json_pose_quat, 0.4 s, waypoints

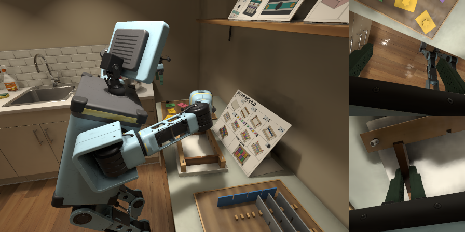R 522 81 69, 0 0 -100, -24 -97 0, 11. L 397 447 281, 0 0 -100, 0 -100 0, 110. Base. Camera 117 -729 674, 26 83 -49, 94 -33 -4
{"right": {"position": [0.522, 0.081, 0.069], "rotation": [0.000, 0.993, -0.120, -0.002], "gripper": 0.011}, "left": {"position": [0.397, 0.447, 0.281], "rotation": [0.000, -1.000, 0.000, 0.000], "gripper": 0.110}, "base": [0.000, 0.000, 0.000]}

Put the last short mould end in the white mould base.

{"right": {"position": [0.522, 0.081, 0.065], "rotation": [0.001, 0.994, -0.113, -0.001], "gripper": 0.022}, "base": [-0.001, 0.000, 0.000]}
